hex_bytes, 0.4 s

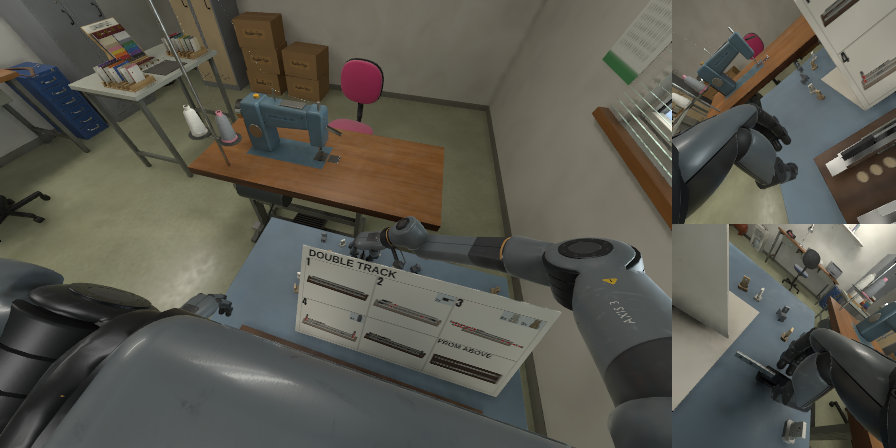R 93 706 368, -5 100 0, -94 -5 34, 26, tips 16 26 123, 25 68 125, 6 68 124, -13 40 62. L -298 610 135, 0 100 0, -28 0 -96, 29, tips 17 -24 123, 26 -70 125, 6 -69 124, -13 -40 66. Base. Camera 738, 0 81 59, 100 0 0

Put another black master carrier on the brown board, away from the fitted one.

8008047C2800800800B25800800800800800800800800800804807818800800800800800800B2F800800800800800800800800800800800800800800800
